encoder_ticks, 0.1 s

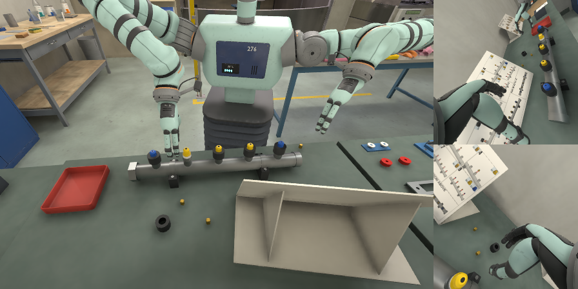R joints 125 64 -118 122 -131 53 -108, 494 -132 186, 1 0 -100, 98 21 1, 45, tips 13 11 105, 20 68 105, 5 68 105. L joints 9 102 13 139 110 -66 46, 368 262 231, 0 0 -100, -86 50 0, 81, tips 13 10 103, 20 -89 104, 5 -89 105. Torso joints 236. Base. Camera 860 45 528, -75 -13 -65, -18 98 0
3473,2773,706,3440,556,2655,821,45,13,11,105,20,68,105,5,68,105,2148,3211,2197,3629,3297,1301,2567,81,13,10,103,20,-89,104,5,-89,105,236,0,0,2048

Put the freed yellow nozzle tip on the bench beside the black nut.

3461,2777,706,3539,456,2713,915,45,13,11,105,20,68,105,5,68,105,2150,3214,2193,3628,3297,1305,2566,81,13,10,103,20,-89,104,5,-90,105,236,0,0,2048
